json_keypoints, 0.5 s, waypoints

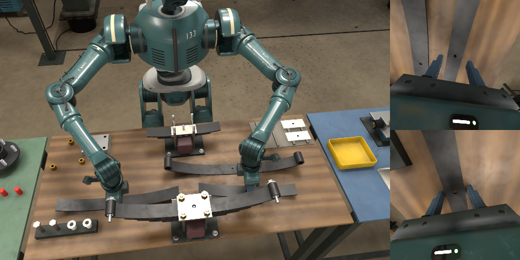R 556 -248 12, 0 0 -100, -100 0 0, 55. L 567 219 58, 2 8 -100, 99 -13 1, 56. Base. Camera 1069 -47 1004, -63 9 -77, 12 99 1
{"right": {"points": [556.2, -248.1, 132.0, 593.9, -248.1, 12.0, 518.5, -248.0, 12.0]}, "left": {"points": [564.4, 208.8, 178.0, 604.2, 213.9, 58.7, 529.1, 224.0, 58.2]}, "base": [0.0, 0.0, 0.000]}

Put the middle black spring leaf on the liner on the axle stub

{"right": {"points": [556.3, -248.7, 132.0, 568.4, -249.2, 12.0, 543.6, -249.3, 12.1]}, "left": {"points": [565.5, 207.0, 132.9, 605.0, 212.1, 13.5, 530.0, 222.3, 13.1]}, "base": [-0.5, -0.3, 0.000]}
